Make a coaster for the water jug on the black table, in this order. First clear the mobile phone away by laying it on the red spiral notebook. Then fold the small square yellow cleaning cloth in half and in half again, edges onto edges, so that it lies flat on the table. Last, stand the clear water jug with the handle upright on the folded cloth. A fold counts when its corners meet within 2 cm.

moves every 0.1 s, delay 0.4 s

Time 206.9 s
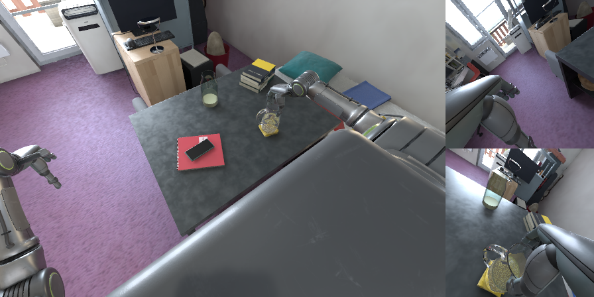C556 R566671424500600500468500595069t518511648i525598649m504598649r485591645l467594630e624611328 L350656329500600500558500418114t518513647i525376648m505376649r485375645l467377622e395639237

Ri500501500m500501500r500501500l500501500
hold
Rt500501500i500501500m500501500r500502500l500502500
Rt499500500i500501500m500501500r500502500l500502500
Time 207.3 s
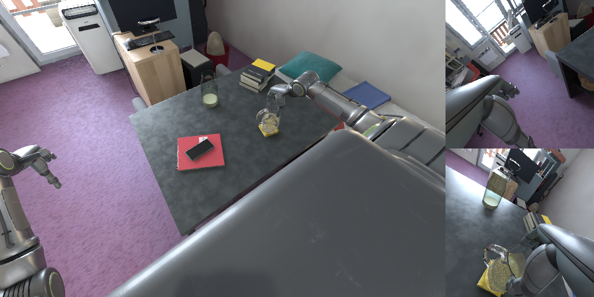C556 R566671424500600500468500595070t518510648i525598649m505598649r485591645l467594630e624611328 L350656329500600500558500418114t518513647i525376648m505376649r485375645l467377622e395639237

Rt500496500i500505500m500505500r500506500l500505500
Rt500493500i500507500m500509500r500512500l500512500
Rt500492500i500509500m500510500r500517500l500515498
Rt500492500i500510500m500510500r500516500l500513496
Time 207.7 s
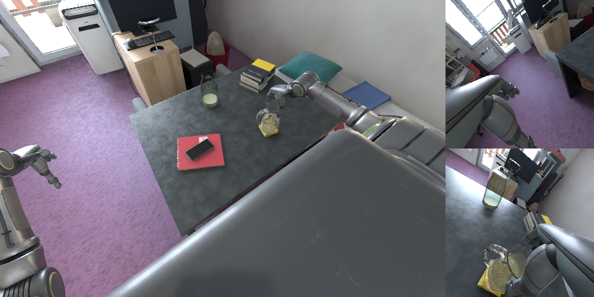C556 R566671424500600500468500595074t518508648i525600649m504600649r485593645l467595630e624612328 L350656329500600500558500418114t518513647i525376648m505376649r485375645l467377622e395639237

Rl500508497
Rl500505498
hold
hold
